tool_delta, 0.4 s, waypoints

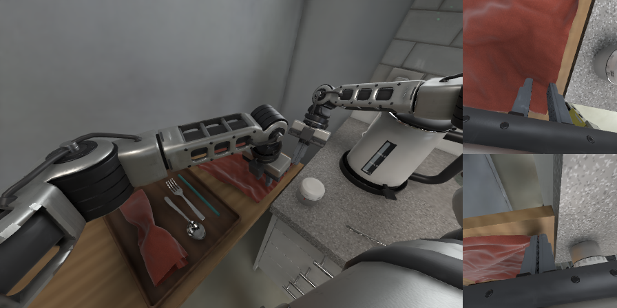R 213 416 387, -31 87 -39, 78 0 -62, 2. L 94 400 300, 12 99 12, 71 0 -70, 24. Base. Head -22 45. Camera 441, 0 71 71, 100 0 0

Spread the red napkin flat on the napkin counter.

R500500500500500500499 L496509512499501501500 B500500500 E500500
